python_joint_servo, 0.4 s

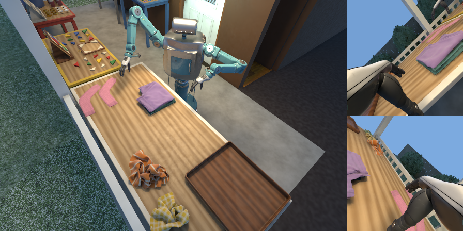R joints 7 147 -33 134 155 23 -17, 465 -425 972, 29 -3 -96, 95 -10 29, 96, tips 15 -12 123, 21 106 124, 4 106 125. L joints 60 74 -41 133 73 -50 17, 478 210 967, 23 -20 -95, -73 62 -30, 96, tips 16 12 123, 21 -106 124, 4 -106 125. Torso joints 213. Base. Camera 1617 284 1970, -62 -14 -77, -26 96 4
right.servo_j([0.131, 2.566, -0.570, 2.339, 2.710, 0.397, -0.289])
right.gripper.move(0.096)
right.move_thumb(0.015, -0.012, 0.123)
right.move_index(0.021, 0.106, 0.124)
right.move_middle(0.004, 0.106, 0.125)
left.servo_j([1.045, 1.300, -0.708, 2.327, 1.279, -0.871, 0.302])
left.gripper.move(0.096)
left.move_thumb(0.016, 0.012, 0.123)
left.move_index(0.021, -0.106, 0.124)
left.move_middle(0.004, -0.106, 0.125)
torso.move(0.213)
base.move(0.000, 0.000, 0.000)

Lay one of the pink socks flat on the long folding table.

right.servo_j([0.129, 2.567, -0.568, 2.340, 2.711, 0.399, -0.289])
left.servo_j([1.045, 1.299, -0.708, 2.323, 1.281, -0.873, 0.299])
left.move_middle(0.004, -0.106, 0.126)
base.move(-0.009, -0.066, 0.156)
